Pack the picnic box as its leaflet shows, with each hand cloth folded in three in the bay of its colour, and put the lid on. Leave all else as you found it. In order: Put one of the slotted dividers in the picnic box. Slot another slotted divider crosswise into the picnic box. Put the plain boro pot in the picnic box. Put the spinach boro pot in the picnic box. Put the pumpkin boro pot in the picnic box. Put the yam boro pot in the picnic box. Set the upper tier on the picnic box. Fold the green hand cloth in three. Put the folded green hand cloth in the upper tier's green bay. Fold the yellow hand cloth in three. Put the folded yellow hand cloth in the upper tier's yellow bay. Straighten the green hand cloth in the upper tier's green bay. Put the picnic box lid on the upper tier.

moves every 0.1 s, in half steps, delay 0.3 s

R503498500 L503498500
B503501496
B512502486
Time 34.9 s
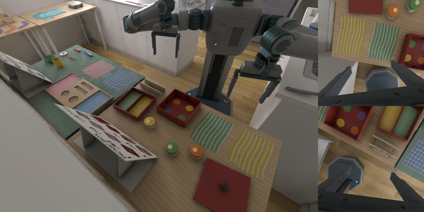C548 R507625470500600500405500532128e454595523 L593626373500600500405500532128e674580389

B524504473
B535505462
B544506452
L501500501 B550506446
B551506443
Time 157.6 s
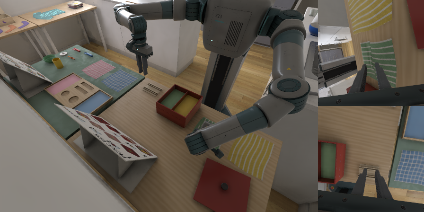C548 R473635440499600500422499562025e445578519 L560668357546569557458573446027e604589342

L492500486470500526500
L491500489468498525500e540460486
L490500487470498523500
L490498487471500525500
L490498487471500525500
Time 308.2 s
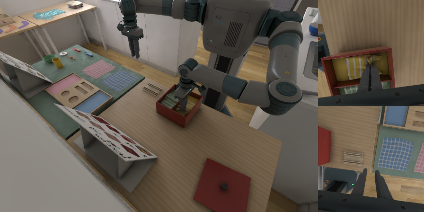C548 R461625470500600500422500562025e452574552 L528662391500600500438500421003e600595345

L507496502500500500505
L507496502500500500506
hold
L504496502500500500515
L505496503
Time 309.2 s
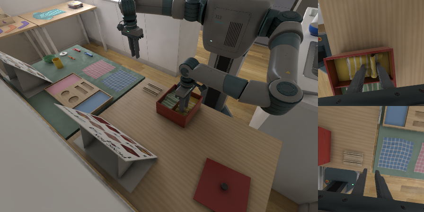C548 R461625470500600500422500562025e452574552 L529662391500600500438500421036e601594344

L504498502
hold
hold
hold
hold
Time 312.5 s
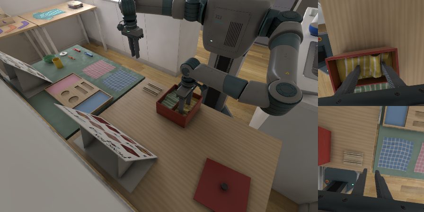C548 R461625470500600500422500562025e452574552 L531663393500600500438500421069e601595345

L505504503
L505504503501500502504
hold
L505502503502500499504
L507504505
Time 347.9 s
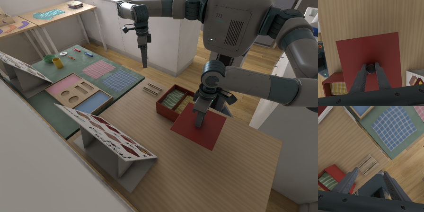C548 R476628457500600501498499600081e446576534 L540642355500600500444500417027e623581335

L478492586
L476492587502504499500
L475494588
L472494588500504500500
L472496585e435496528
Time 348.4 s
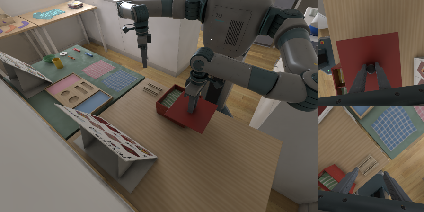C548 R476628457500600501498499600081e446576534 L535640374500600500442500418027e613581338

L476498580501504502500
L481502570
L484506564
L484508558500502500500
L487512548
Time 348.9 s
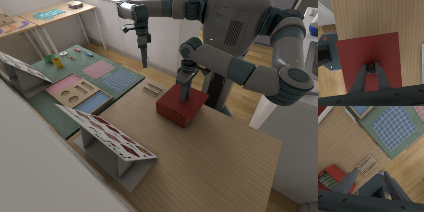C548 R476628457500600501498499600081e446576534 L528640392500600500440500420027e599581344

L491518537
L496522524
L498522514
L502520506
L502518503
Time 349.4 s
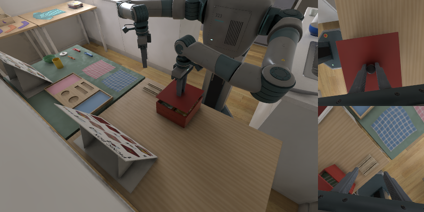C548 R476628457500600501498499600081e446576534 L525643403501600500439500421027e590583349

L503512500
L503506500
hold
hold
L503498500
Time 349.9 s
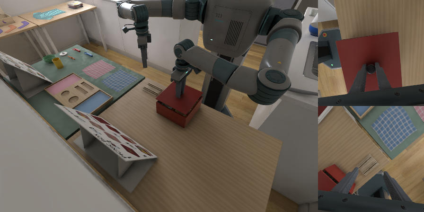C548 R476628457500600501498499600081e446576534 L524648405501600500439500421027e589586350

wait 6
L503498498
L505500496
L505506496
L506510498
L506512501498502501500
L506510501
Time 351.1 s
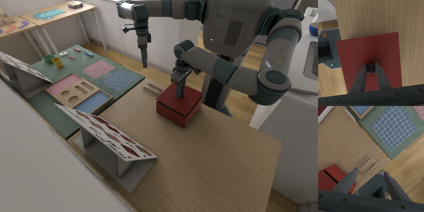C548 R476628457500600501498499600081e446576534 L525648404501600500439500421027e589587350

L504508499
hold
hold
hold
hold
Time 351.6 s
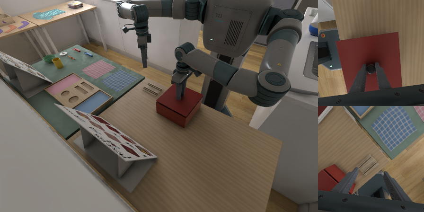C548 R476628457500600501498499600081e446576534 L525651404500600499438500421027e590588349

L502498499
L502500499
L502502499
L503502500
L503502500
L503504500
L503504500
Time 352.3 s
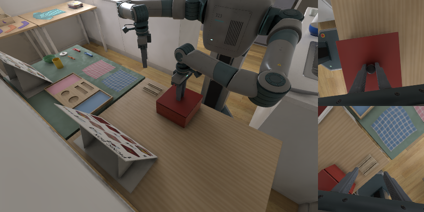C548 R476628457500600501498499600081e446576534 L525652403500600499438500421027e590589349

L503504500
L503506500
L503506500
L503498500500500500500
hold
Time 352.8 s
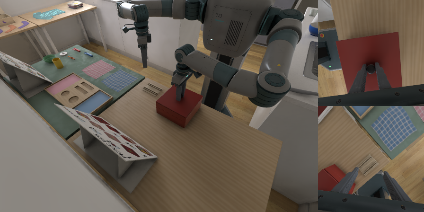C548 R476628457500600501498499600081e446576534 L525653404500600499438499421027e590589349

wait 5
L503500500502500499500
L503502500
L503506500
hold
hold
hold
hold
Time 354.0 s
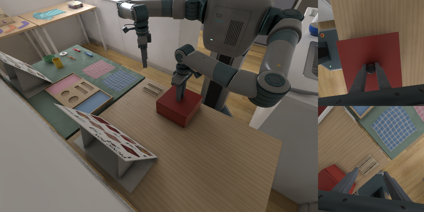C548 R476628457500600501498499600081e446576534 L525653404500600499439499421027e590589349

L502504499
hold
hold
hold
L502506499
hold
L503504500
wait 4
L503502500
hold
L501504502
L504504502
L504504499
hold
L502502499
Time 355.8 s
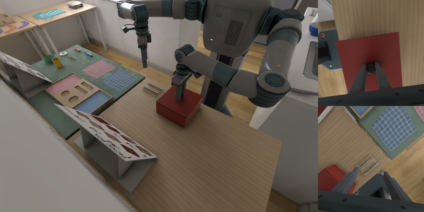C548 R476628457500600501498499600081e446576534 L525653404500600500439500421027e590589349

hold
L500502500
L501502502498502501500
L501504502
hold
L501506502500502500500
L504508502
L504508502502500499500
L504510502503500498500
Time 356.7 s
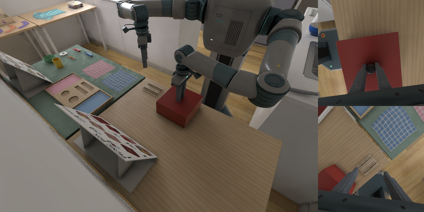C548 R476628457500600501498499600081e446576534 L525654404501600500438500421027e590590350

hold
L504506502
hold
L504504502
hold
L504502502
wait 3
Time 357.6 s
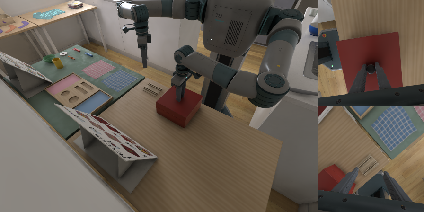C548 R476628457500600501498499600081e446576534 L525654404501600501438502421027e590590350

L502504503
hold
L505504503
L506504501
hold
L503502500
hold
L502504499
hold
L501504502
L500504503
hold
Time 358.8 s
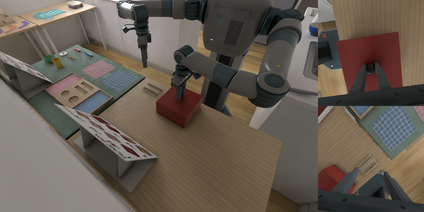C548 R476628457500600501498499600081e446576534 L525654404502600501438502421027e590590350

hold
L501502504
L504502505
hold
L505502503
L508504501
L508502501
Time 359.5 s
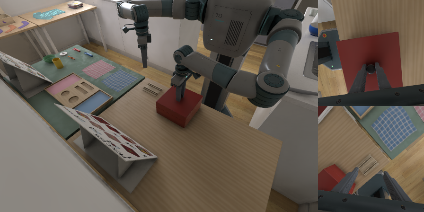C548 R476628457500600501498499600081e446576534 L525654404502600501438502421027e590590350

L509502498
L509502495
L508504494
hold
L503504495
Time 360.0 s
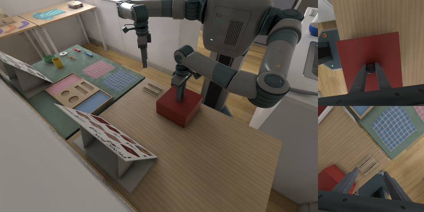C548 R476628457500600501498499600081e446576534 L525654404502600501438502421027e590590349

L501504492
hold
L500504490
hold
L498504494
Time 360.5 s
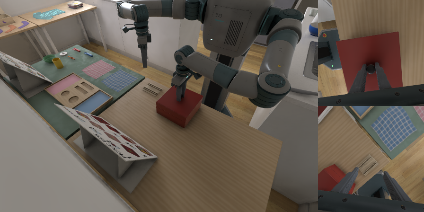C548 R476628457500600500498500600081e446576534 L526654404501600502438502421027e591590349

hold
L498502497
L497502500
L498502501
L498504504
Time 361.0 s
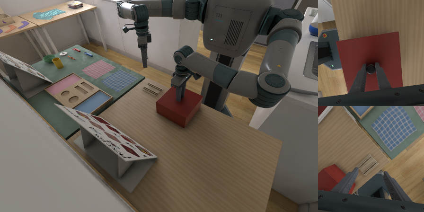C548 R476628457500600501498499600081e446576534 L525654403502600502438503421027e591590349

L498502507
hold
L503502508
hold
L509502505
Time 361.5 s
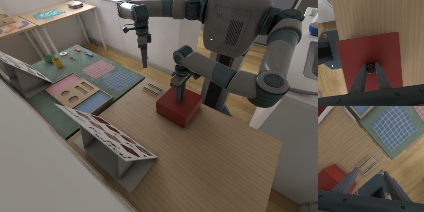C548 R476628456500600501498499600081e446576534 L525654404502600501438502421027e590590350

L510502503
L511502501
L509502498
L510502497
L511502494
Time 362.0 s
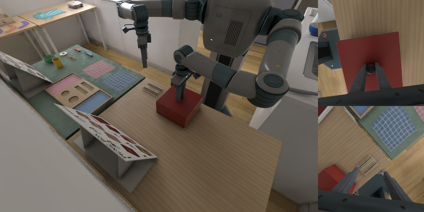C548 R476628457500600501498499600081e446576534 L525654404502600501438502421027e590590350

L511502494
L506504495
L503504495
L502504496
L501504494
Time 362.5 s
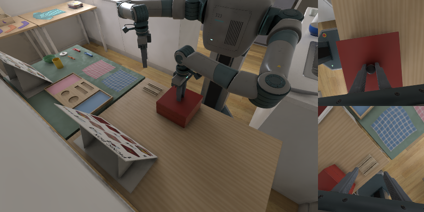C548 R476628457500600501498499600081e446576534 L526654404501600502438502421027e591590349

hold
hold
L501502494
L499502496500504500500
L500502497500502500500
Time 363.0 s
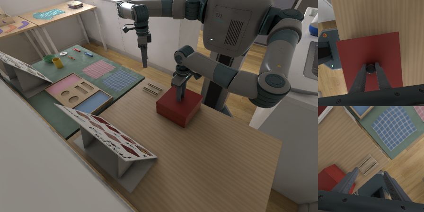C548 R476628457500600501498499600081e446576534 L526654404502600502438502421027e591590349

L500504497498498501500
L502502499498494501500
L500502500
hold
L503502500500498500500
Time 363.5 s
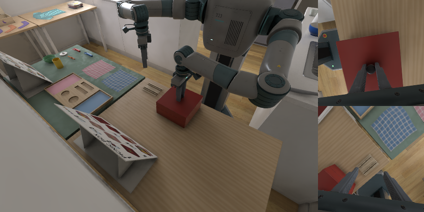C548 R476628457500600501498499600081e446576534 L525654404502600502438503422027e591590349

L501504502
L501502502
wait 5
L500504503
L498502504
hold
L501502502500500500500
L501502502500504500500
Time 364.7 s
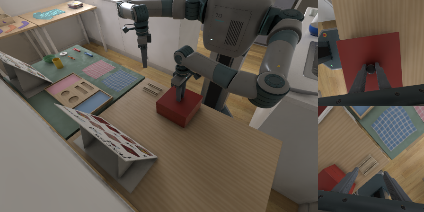C548 R476628457500600501498499600081e446576534 L525654404502600501439502421027e590590349

L502502503500506500500
L504502502
L504502502501500502500
L507502502
L507502502500498500500
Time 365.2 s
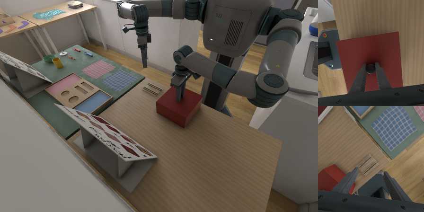C548 R476628457500600501498499600081e446576534 L525654404502600501438502421027e590590350

L508502501500494500500
L509502498
L508502497500498500500
L505504496
L505504496
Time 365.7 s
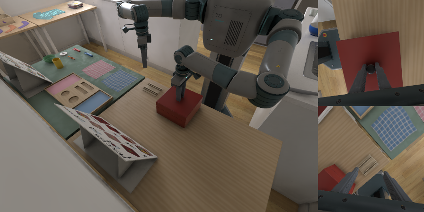C548 R476628457500600501498499600081e446576534 L525654404501600502439502421027e590590350

L506504495499504498500
L503502495500506500500
L501504494
L499504493500500500500
L499502496497496500500
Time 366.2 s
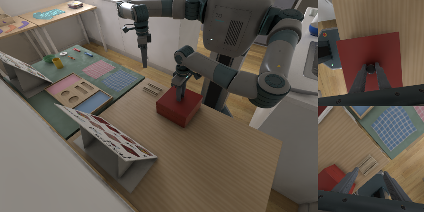C548 R476628457500600501498500600081e446576534 L526654404501600502439502421027e591590349

hold
L499504498497494500500
hold
L498502501
hold
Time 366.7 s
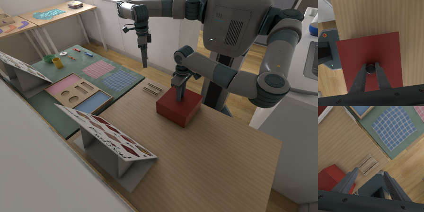C548 R476628457500600501498499600081e446576534 L525654404502600501439502421027e591590349

L501502504
hold
L504502505
hold
L507502502
L507502502501500502500
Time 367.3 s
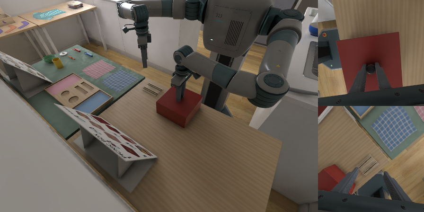C548 R476628456500600501498499600081e446576534 L525654404502600501440502420027e590590350

L508502501501504502500
L510502500500508500500
L509502498
L508502497500500500500
L505502496502496499500
L503502495502494499500
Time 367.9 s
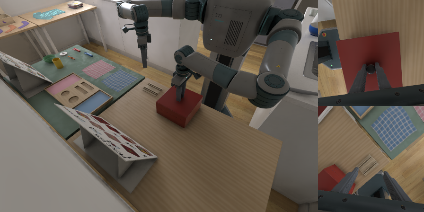C548 R476628457500600501498499600081e446576534 L526654404501600501439502421027e591590349

hold
L502504493
L501504492
L500504490499496498500
L500504490
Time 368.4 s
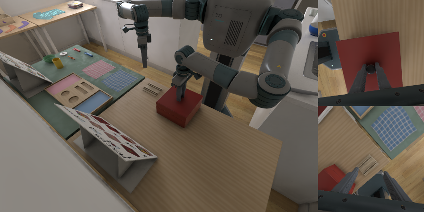C548 R476628457500600501498499600081e446576534 L526654404501600502439502421027e591590349

L498502491
hold
L501504494
L499504496
L499502498
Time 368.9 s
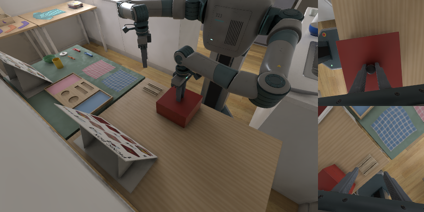C548 R476628457500600501498499600081e446576534 L525654403501600502439502421027e591590349

hold
hold
L500502500
L501502502
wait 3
L500502503
L502502503
L502502503
hold
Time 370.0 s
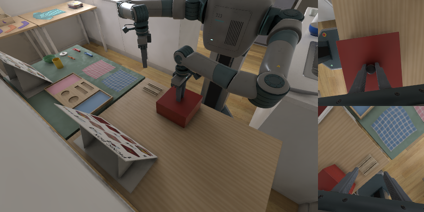C548 R476628457500600501498499600081e446576534 L525654404501600501440502420027e590590350

L504502502
hold
L506502501
hold
L504502502
L504502502500500500500
L504502502500504500500
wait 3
L503498500500500500500
hold
